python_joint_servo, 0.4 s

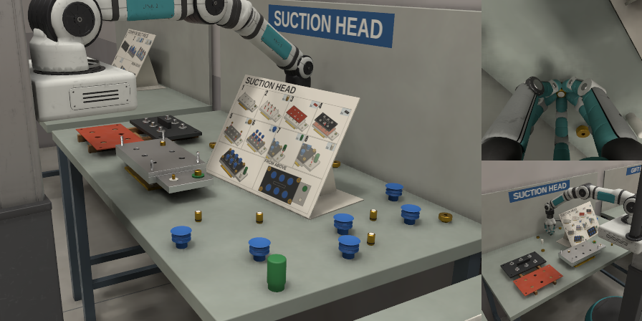R joints -10 80 43 0 56 -78, 765 120 28, 0 0 -100, 4 100 0, 13, tips 0 -15 147, 13 -4 148, 8 11 148, -9 12 148, -15 -5 148. Torso joints 783. Base. Camera -260 -1168 526, 51 80 -31, 84 -54 0
arm.servo_j([-0.168, 1.399, 0.757, -0.001, 0.982, -1.367])
arm.gripper.move(0.013)
arm.move_thumb(0.000, -0.015, 0.147)
arm.move_index(0.013, -0.004, 0.148)
arm.move_middle(0.008, 0.011, 0.148)
arm.move_ring(-0.009, 0.012, 0.148)
arm.move_little(-0.015, -0.005, 0.148)
torso.move(0.783)
base.move(0.000, 0.000, 0.000)

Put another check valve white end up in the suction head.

arm.servo_j([-0.175, 1.339, 0.816, -0.002, 0.986, -1.385])
arm.gripper.move(0.000)
arm.move_thumb(0.000, -0.004, 0.141)
arm.move_index(-0.003, 0.001, 0.137)
arm.move_middle(-0.002, -0.002, 0.138)
arm.move_ring(0.001, -0.001, 0.137)
arm.move_little(0.001, 0.000, 0.138)
